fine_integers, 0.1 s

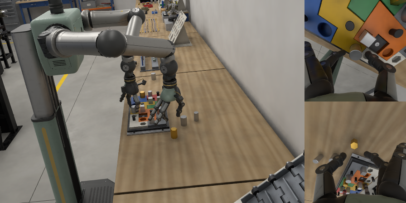R 540 -295 118, 0 0 -100, -89 -46 0, 44, tips 0 -32 145, 23 100 132, 0 30 146, -23 102 129. L 357 -41 61, 0 0 -100, 49 -87 0, 49, tips 0 34 145, 23 -102 130, 0 -32 146, -23 -103 129. Base. Camera 444 -1515 772, 1 91 -42, 99 -5 -9
53974,-29482,11779,-26805,16357,84,4425,0,-3207,14459,2303,10002,13151,0,2987,14631,-2303,10235,12922,35678,-4082,6075,30392,7887,5,4880,0,3434,14454,2303,-10193,12978,0,-3216,14644,-2303,-10266,12915,0,0,0

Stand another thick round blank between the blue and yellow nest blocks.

53973,-29486,11777,-26812,16361,70,4467,0,-3217,14456,2303,10271,12887,0,3013,14632,-2303,10221,12940,35698,-4116,6843,30384,7886,1,4909,0,3412,14458,2303,-10226,12945,0,-3328,14630,-2303,-10242,12940,2,3,0
